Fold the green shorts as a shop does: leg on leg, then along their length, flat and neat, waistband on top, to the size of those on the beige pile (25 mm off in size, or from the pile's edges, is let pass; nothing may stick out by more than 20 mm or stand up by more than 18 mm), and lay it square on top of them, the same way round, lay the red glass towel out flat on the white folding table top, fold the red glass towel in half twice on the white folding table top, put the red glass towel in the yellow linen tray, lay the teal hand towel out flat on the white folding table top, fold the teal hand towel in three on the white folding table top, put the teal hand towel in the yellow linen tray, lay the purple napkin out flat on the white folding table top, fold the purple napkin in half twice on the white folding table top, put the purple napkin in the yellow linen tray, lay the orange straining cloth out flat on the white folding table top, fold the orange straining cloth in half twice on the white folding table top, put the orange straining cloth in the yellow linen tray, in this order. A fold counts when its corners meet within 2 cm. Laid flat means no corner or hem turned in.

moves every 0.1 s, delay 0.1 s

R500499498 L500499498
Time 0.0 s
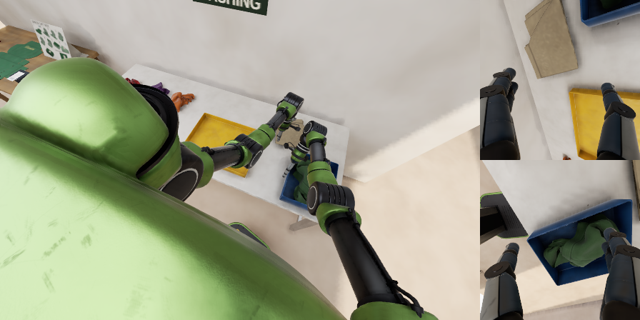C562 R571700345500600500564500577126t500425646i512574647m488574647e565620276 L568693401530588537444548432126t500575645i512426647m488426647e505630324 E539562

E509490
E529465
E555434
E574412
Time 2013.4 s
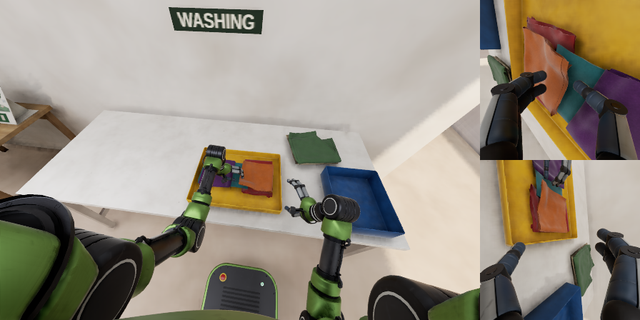C553 R557668324465555576508421560111t500436645i512564647m488563646e557663218 L500702368565576506425565493041t500530646i512471647m488471647e459656281 E508552

L506504498500501501500
L506505498
L505504498
L503503499
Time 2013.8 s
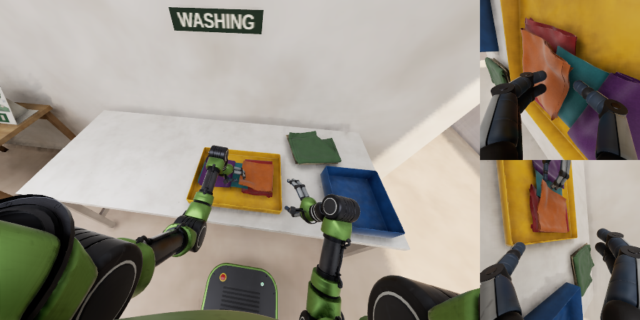C553 R557668324465555576508421560111t500436645i512564647m488563646e557663218 L502704367564576505424565494041t500530646i512471647m488471647e460656282 E508552

hold
hold
L500500499
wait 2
L501500499
L501500498
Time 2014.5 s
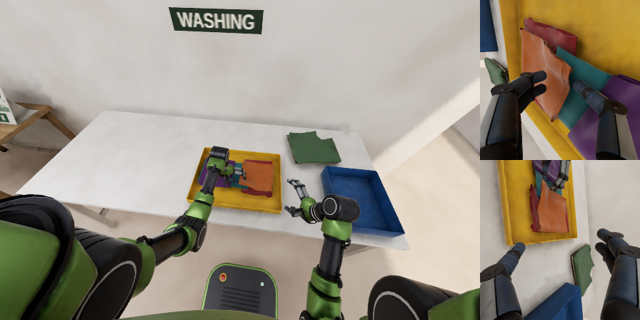C553 R557668324465555576508421560111t500436645i512564647m488563646e557663218 L503705367564576505424565494041t500530646i512471647m488471647e460656282 E508552

L502501498
L503502498
L504502498
L504501498
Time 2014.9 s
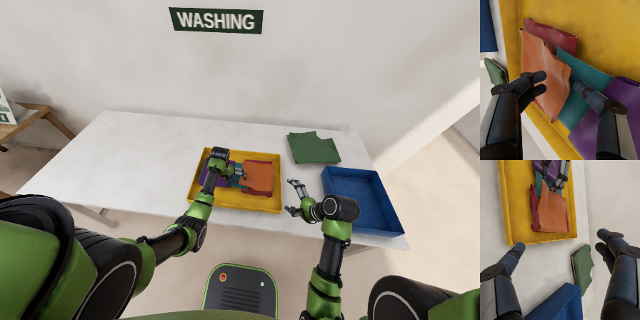C553 R557668324465555576508421560111t500436645i512564647m488563646e557663218 L504706367564576505424565494041t500530646i512471647m488471647e460656281 E508552

L504500498
L505499498
L505499498
L505499498
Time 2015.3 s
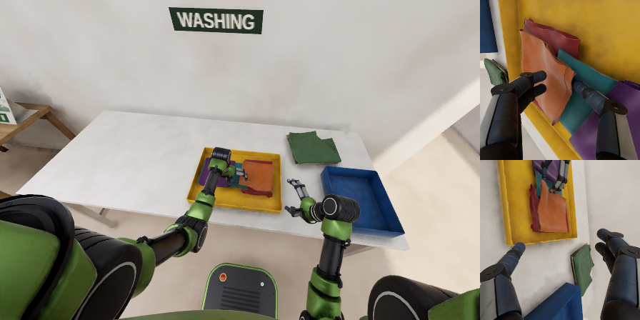C553 R557668324465555576508421560111t500436645i512564647m488563646e557663218 L505706367564576505424564494041t500530646i512471647m488471647e461656281 E508552

L504499498
L504499498
L504499499
L503499499
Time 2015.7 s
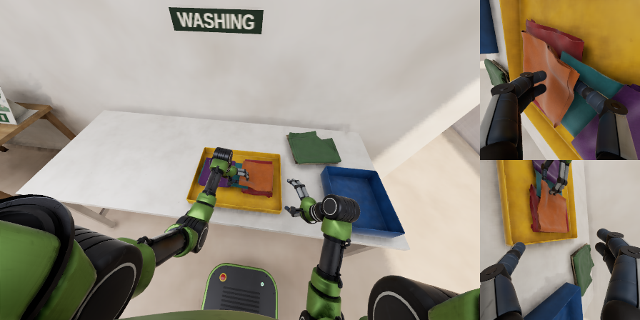C553 R557668324465555576508421560111t500436645i512564647m488563646e557663218 L507706366564576505424564494041t500530646i512471647m488471647e461656281 E508552

hold
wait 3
L500499498
L501498498500499501500
L502497498
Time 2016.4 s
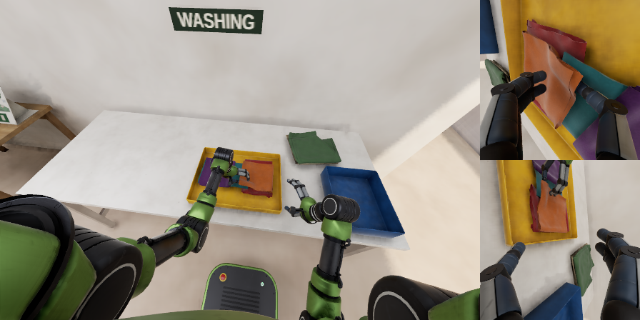C553 R557668324465555576508421560111t500436645i512564647m488563646e557663218 L508706366564576505424565494041t500530646i512471647m488471647e461656281 E508552

L502496498
L502496497501500500500
L501496497
L501496497
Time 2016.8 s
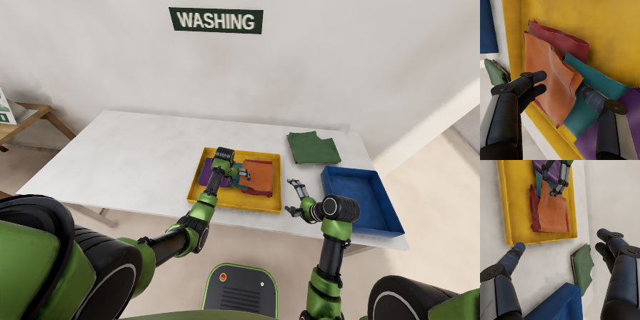C553 R557668324465555576508421560111t500436645i512564647m488563646e557663218 L508705366564577506423564494041t500530646i512471647m488471647e462656281 E508552

L501495498
L501495498
L501495498
L500496499
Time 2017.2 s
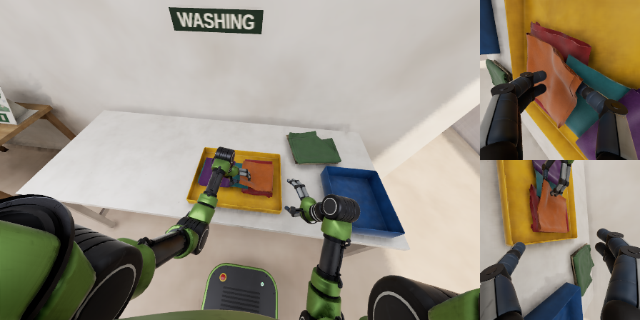C553 R557668324465555576508421560111t500436645i512564647m488563646e557663218 L509704365564577506423564494041t500530646i512471647m488471647e462656280 E508552

L500497499
hold
hold
hold
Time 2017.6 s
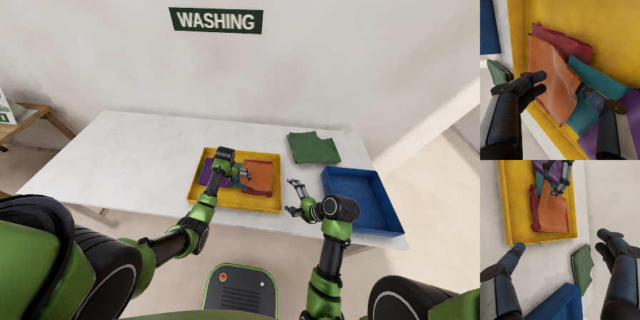C553 R557668324465555576508421560111t500436645i512564647m488563646e557663218 L509703365564577506423564494041t500530646i512471647m488471647e462656280 E508552

L500498499
L500497499
L501496498
L502495498
L502495498
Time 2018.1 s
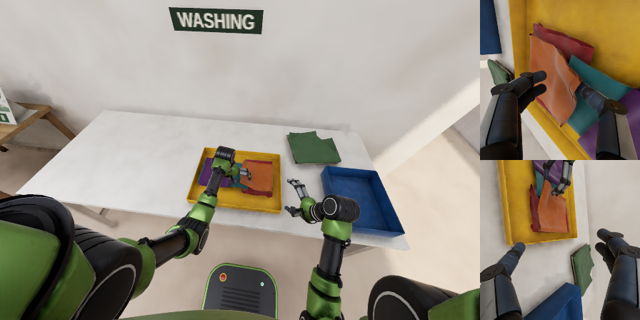C553 R557668324465555576508421560111t500436645i512564647m488563646e557663218 L509702365564577506423564494041t500530646i512471647m488471647e462656280 E508552

L502495498
L501497497
L501498496
L500500495
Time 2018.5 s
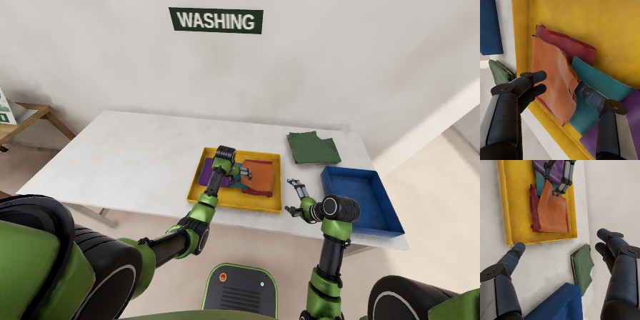C553 R557668324465555576508421560111t500436645i512564647m488563646e557663218 L510701364564577506423564494041t500530646i512471647m488471647e462656280 E508552

L500499495
L499499495
L499499496
hold
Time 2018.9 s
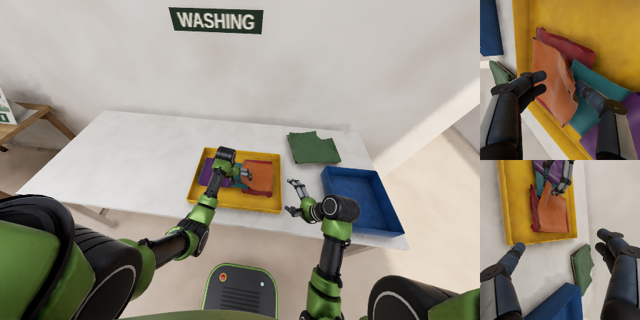C553 R557668324465555576508421560111t500436645i512564647m488563646e557663218 L510700363564577506423564494041t500530646i512471647m488471647e462657279 E508552

L500500498
hold
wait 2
L499499499499498500500
L499499500499495500500t500499500i500501500m500501500
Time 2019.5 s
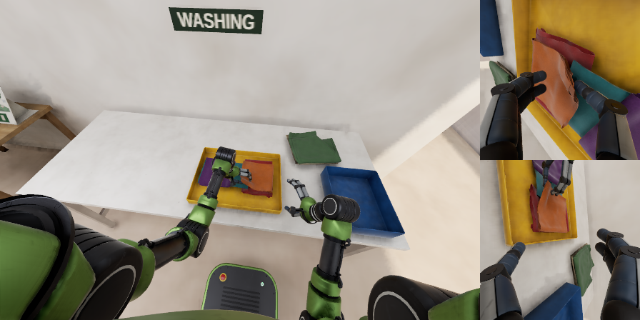C553 R557668324465555576508421560111t500436645i512564647m488563646e557663218 L510701363564577506423564494041t500530646i512471647m488471647e462657278 E508552

L499500501500492500500
L499500501500489500500
L499500501500487500500t500499500i500501500m500501500
L499500500500486500500t500498500m500501500
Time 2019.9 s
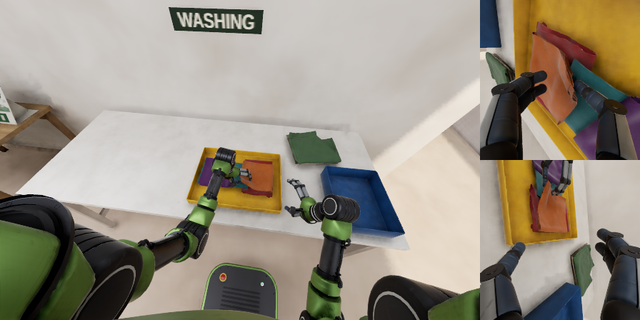C553 R557668324465555576508421560111t500436645i512564647m488563646e557663218 L510701363563577512424564486040t500529646i512472647m488472647e461657278 E508552

L499501500500486500500t500499500i500501500
L499501500500487500500
L499501500500487500500t500496499i500504499m500504499
L498501499500487500500t500496500i500504500m500504500
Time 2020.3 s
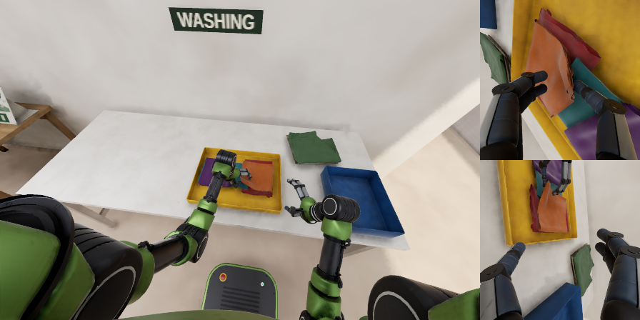C553 R557668324465555576508421560111t500436645i512564647m488563646e557663218 L509701364560577522428564473038t500528646i512473647m488473647e461658275 E508552

L498501499500486500500t500496499i500502499m500503499
L497502499500486500500t500493498i500505499m500505499
L497503498500486500500t500499500i500501500m500501500
L497503498500487500500t500497500i500503500m500503500
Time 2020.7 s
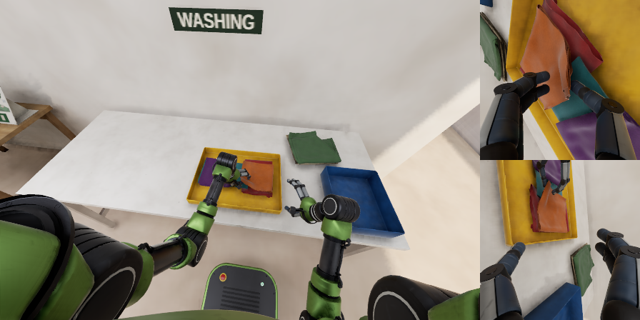C553 R557668324465555576508421560111t500436645i512564647m488563646e557663218 L508702364555577532433564461027t500522644i512477646m488477646e461659273 E508552

L497503498501489500500t500500501i500501501m500501501
L497504498501492500500t500493501i500508501m500508501
L497504497t500490500i500511500m500511500
L496504497t500498499i500502499m500502499
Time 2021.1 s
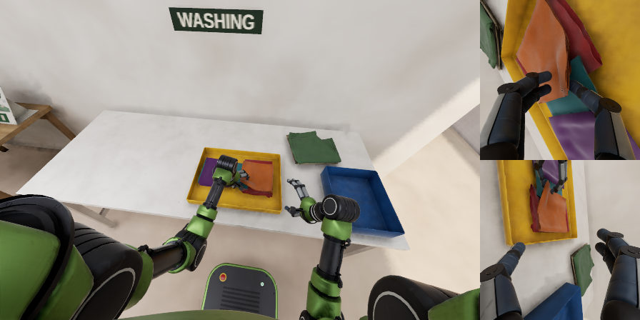C553 R557668324465555576508421560111t500436645i512564647m488563646e557663218 L507704364551577539439564454021t500519646i512481647m488481647e460660270 E508552

L496503497t500493498i500506498m500506498
L497502497t500496500i500505500m500505500
L498501498t500497501i500503501m500503501
Lt500498501i500503501m500503501
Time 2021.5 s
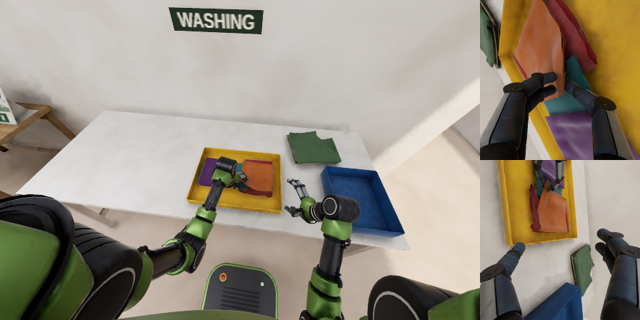C553 R557668324465555576508421560111t500436645i512564647m488563646e557663218 L506705363550577539439564453007t500512645i512488646m488488646e460660269 E508552

Lt500496500i500504500m500505500
Li500505500
Lt500495500i500505500m500506500
Lt500495500i500506499m500506499
Lt500499500i500507499m500507499
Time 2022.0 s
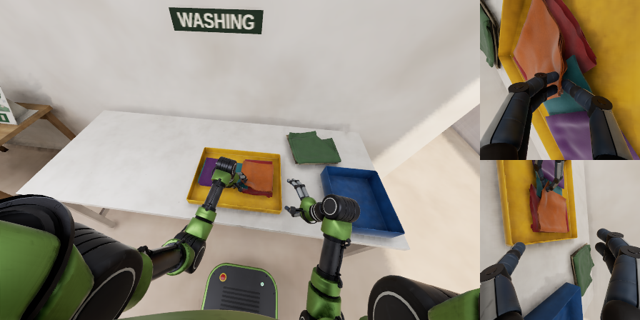C553 R557668324465555576508421560111t500436645i512564647m488563646e557663218 L506705363550577539439564453002t500510646i512490648m488491648e459660268 E508552

Li500508499m500508499
Li500509499m500509499
Lt500494498i500505498m500505498
Lt500487495i500508495m500508495
Lt500482493i500512494m500512494
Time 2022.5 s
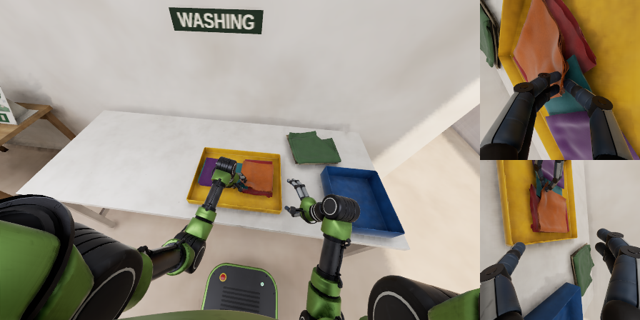C553 R557668324465555576508421560111t500436645i512564647m488563646e557663218 L506705363550577539439564453002t500513647i512493649m488494649e459660268 E508552

Lt500481492i500514493m500514493
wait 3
L500498499
L500496499
L500494499
L500492498
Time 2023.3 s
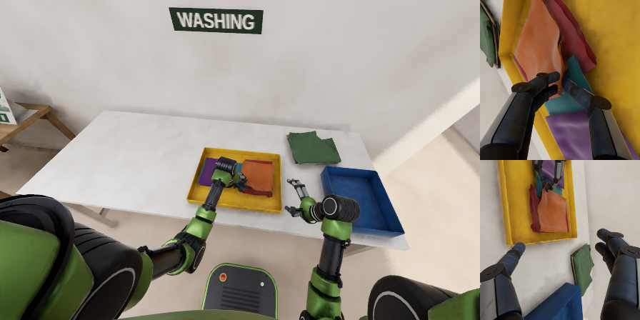C553 R557668324465555576508421560111t500436645i512564647m488563646e557663218 L506705363550577539439564453001t500511647i512492648m488493648e460660268 E508552

L499491498
L499491498
L499492497
L500492497
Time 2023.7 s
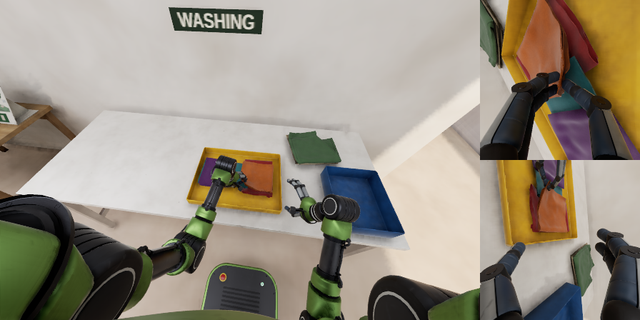C553 R557668324465555576508421560111t500436645i512564647m488563646e557663218 L506702363550577539439564453001t500511647i512492648m488493648e460660268 E508552

L500491496
L499491496
L499493496
L499495497
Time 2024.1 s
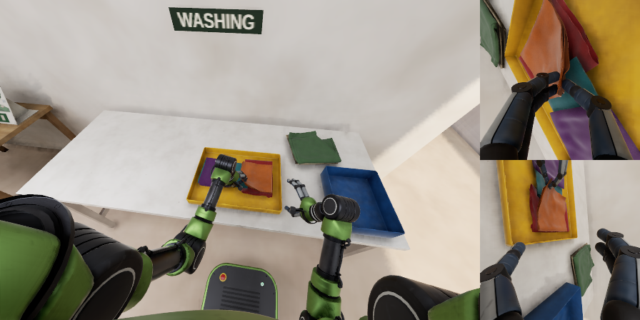C553 R557668324465555576508421560111t500436645i512564647m488563646e557663218 L506699362550577539439564453001t500511647i512492648m488493648e459660268 E508552

L499497498
hold
hold
hold
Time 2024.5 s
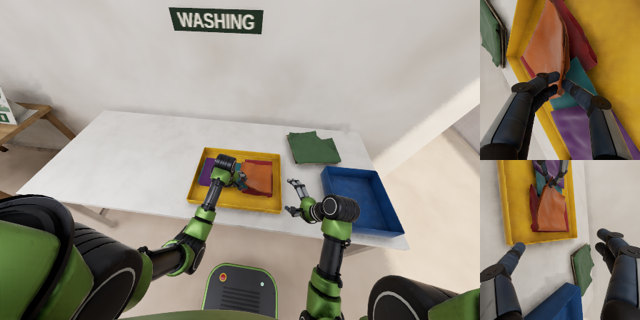C553 R557668324465555576508421560111t500436645i512564647m488563646e557663218 L506698361550577539439564453001t500511647i512492648m488493648e459661268 E508552

L500499499
hold
L499500498500500499500
L499502497501500498500
L498504496501500497500
L498505495502500497500
L497505495502500497500
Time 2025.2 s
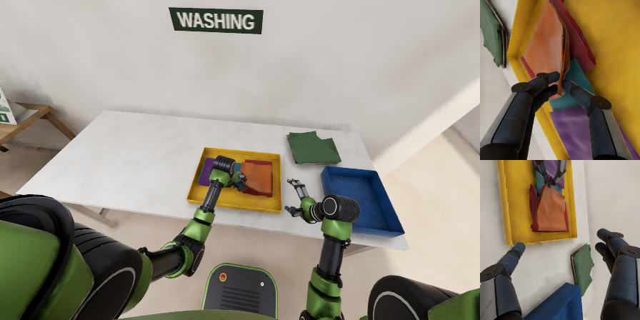C553 R557668324465555576508421560111t500436645i512564647m488563646e557663218 L506699360552576540440566454001t500511647i512492648m488493648e459661266 E508552

L497506495503500497500
L497507495503500497500
L497507496503500496500
L497507496503500496500
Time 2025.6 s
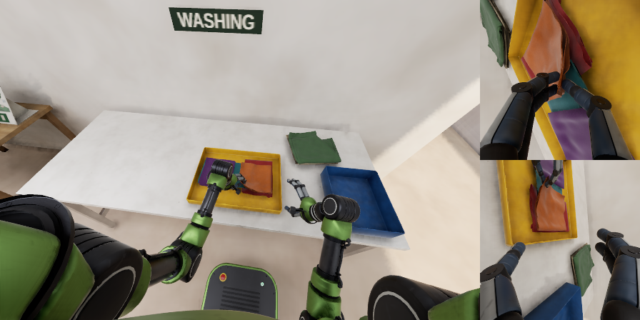C553 R557668324465555576508421560111t500436645i512564647m488563646e557663218 L505701359555572542443569456001t500511647i512492648m488493648e457662263 E508552

L497507496503500496500
L498507496503500496500
L498507496503500496500
L498507496503499496500
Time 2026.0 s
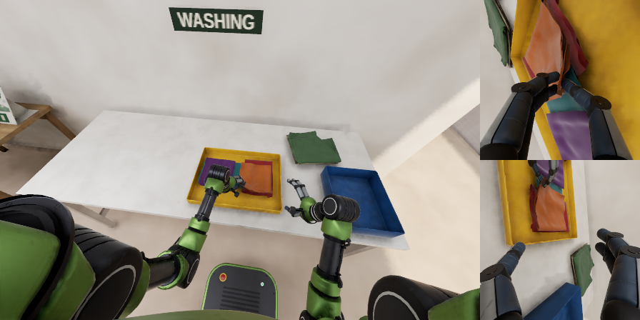C553 R557668324465555576508421560111t500436645i512564647m488563646e557663218 L504704358558568544446573458001t500510647i512492648m488493648e456663259 E508552

L498507496503499496500
L498508496503500496500
L498507496503500496500
L498506497503500496500
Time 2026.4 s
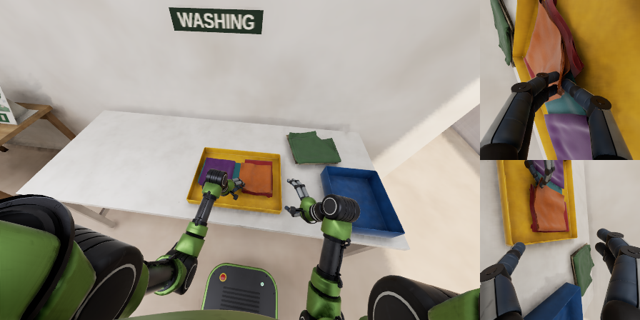C553 R557668324465555576508421560111t500436645i512564647m488563646e557663218 L504707357561564547450577461001t500510647i512491648m488493648e454663255 E508552

L499505497
L500503498502500498500
hold
hold
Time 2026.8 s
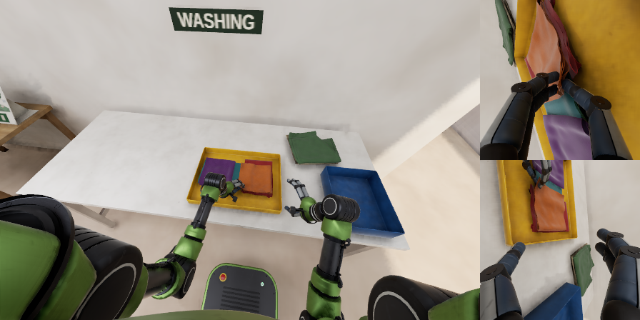C553 R557668324465555576508421560111t500436645i512564647m488563646e557663218 L504708357563560549453580463001t500510647i512491648m488493648e453663253 E508552

hold
L500498500t500483492
L501496501t500487494i500512495m500511495
L503494502t500500497i500499497m500498497
L504493502t500500499i500500498m500499498
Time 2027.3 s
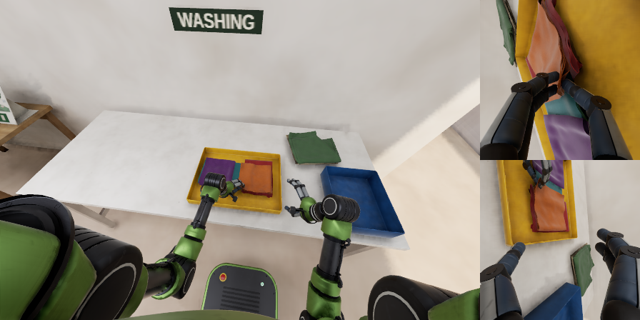C553 R557668324465555576508421560111t500436645i512564647m488563646e557663218 L504708357563560549453580463001t500510646i512491648m488492648e453663253 E508552

L504494502t500509499i500490498m500489498
L503495502t500516500i500484499m500483499
Lt500517500
Lt500508500i500492500m500491500
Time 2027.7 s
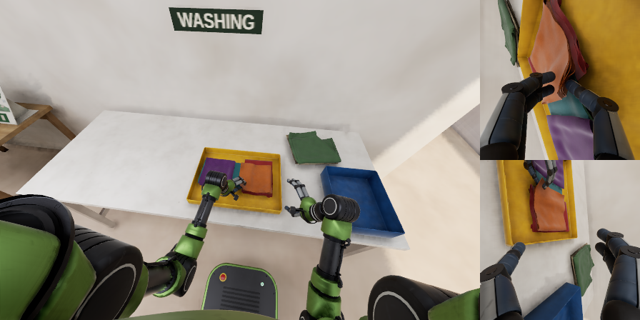C553 R557668324465555576508421560111t500436645i512564647m488563646e557663218 L505706358563560549453580463022t500520645i512481646m488481646e454663254 E508552

L500499499t500501500m500498500
Lm500501501
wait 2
L499500498
L497500497
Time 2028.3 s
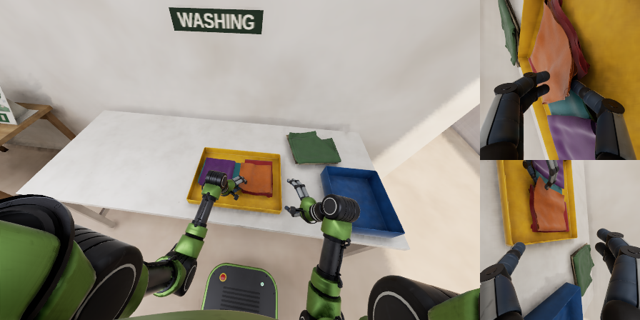C553 R557668324465555576508421560111t500436645i512564647m488563646e557663218 L505706358563560549453580463031t500524645i512476646m488477647e454663254 E508552

L496500496
L494500495500500501500t500501501m500499500
L494500494
L494500494t500501500
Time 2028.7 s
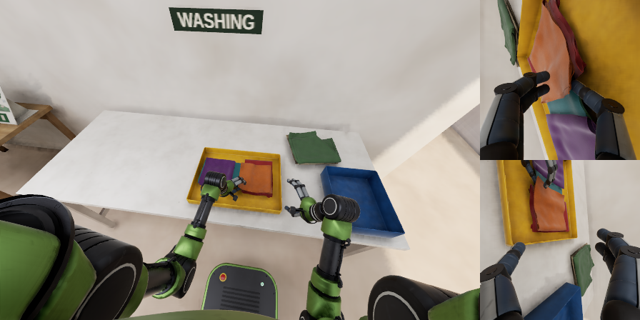C553 R557668324465555576508421560111t500436645i512564647m488563646e557663218 L504706357563560549452580463031t500525646i512476646m488477647e453663253 E508552

L494499494
L494499495499500501500i500499501
L493499495
L493500495499500501500i500499500
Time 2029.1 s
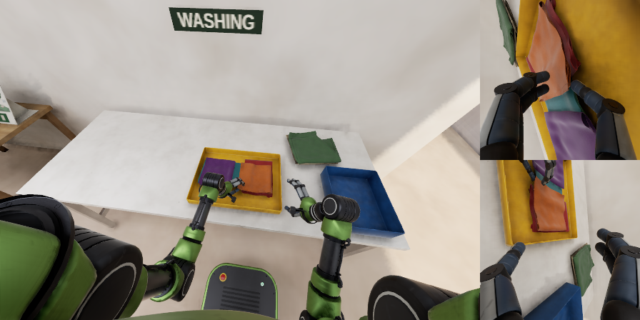C553 R557668324465555576508421560111t500436645i512564647m488563646e557663218 L502706355562561548452579463033t500526645i512476647m488476647e453664251 E508552

L493500494499500501500
L493499494499500502500t500501500i500499500m500499500
L493498495
L494498495499500502500
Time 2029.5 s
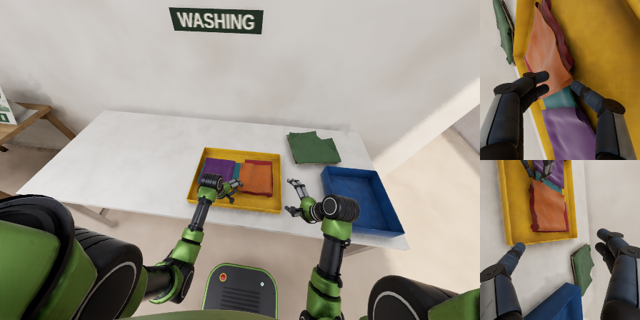C553 R557668324465555576508421560111t500436645i512564647m488563646e557663218 L499706353561563548450578461033t500526645i512475647m488476647e452664250 E508552

L494498495
L494497495498499502500t500501500m500499500
L494495495
L495494496499499502500
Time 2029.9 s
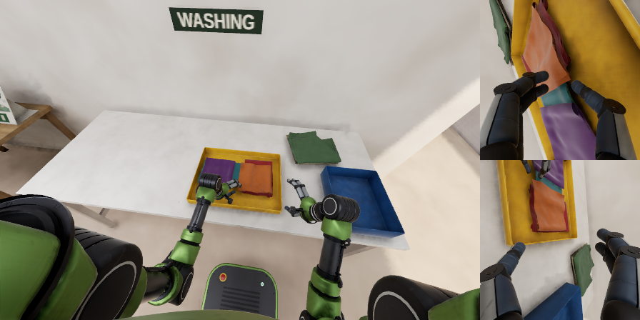C553 R557668324465555576508421560111t500436645i512564647m488563646e557663218 L497705352560565547449576460035t500527645i512475647m488475647e452664249 E508552

L495494496499499502500
L496493496498499502500i500499500
L496493497
L497492498499499501500
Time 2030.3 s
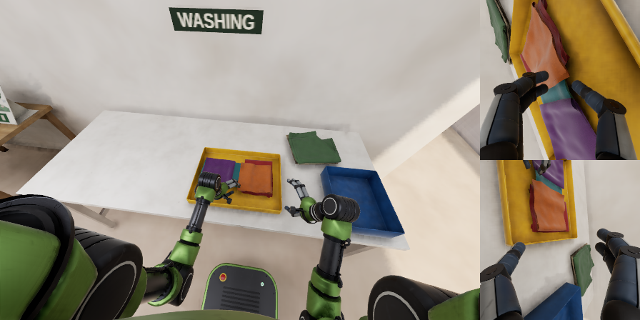C553 R557668324465555576508421560111t500436645i512564647m488563646e557663218 L496703351558567546448574458036t500527645i512474647m488474647e452664249 E508552

L497492498499499501500
L498492498
L498492498500499501500
L498492498500499501500
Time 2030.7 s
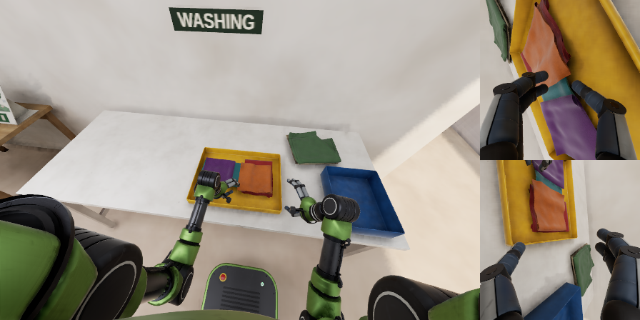C553 R557668324465555576508421560111t500436645i512564647m488563646e557663218 L495701350557568546447573457036t500527645i512474647m488474647e452664249 E508552

L499492498499499501500
L499491498499499501500t500501500i500499500m500499500
L500491499
L500491499
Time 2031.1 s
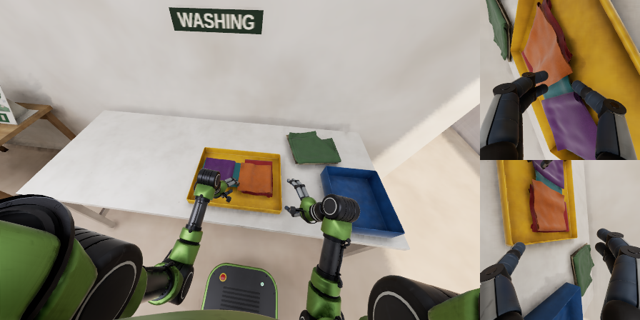C553 R557668324465555576508421560111t500436645i512564647m488563646e557663218 L494698350555569547447572455037t500528645i512474647m488474647e452664249 E508552

L500493499500499501500
L499494499
hold
hold
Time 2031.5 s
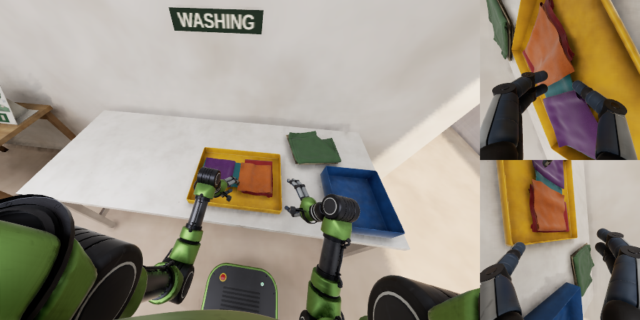C553 R557668324465555576508421560111t500436645i512564647m488563646e557663218 L494696350554570547447572455038t500528645i512473647m488473647e452664250 E508552

L500499499
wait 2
Rt500499500 L497497498500499499500t500502500i500498500m500497500
Rt500498500i500501500m500502500 L493493497501498498500t500504500i500496500m500496500
L488489495502497498500t500507500i500493500m500493500
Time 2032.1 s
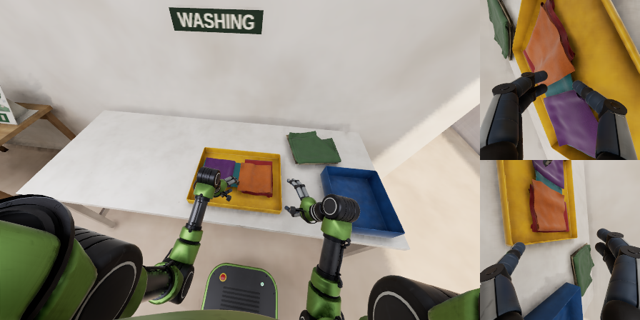C553 R557668324465555576508421560111t500435645i512564647m488563646e557663218 L494695350554570547447572454039t500529645i512472647m488472647e452664250 E508552

Rt500498500i500502500m500502500 L484486493502496498500t500503500i500497500m500497500
L481485492503495497500t500509500i500491500m500491500
Rt500498500i500503500m500502500 L480484493503495497500t500503500i500497500m500496500
Ri500502500 L479485493503495497500t500511500i500489500m500489500
